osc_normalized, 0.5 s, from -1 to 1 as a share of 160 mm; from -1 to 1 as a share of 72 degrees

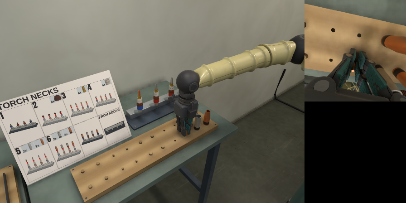R 638 17 20, 0 0 -100, 1 -100 0, 10. Camera 108 443 643, 72 -38 -58, -48 -88 -2

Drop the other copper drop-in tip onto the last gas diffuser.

[0.001, 0.001, 0.091, 0.000, 0.000, 0.000, 1.00]
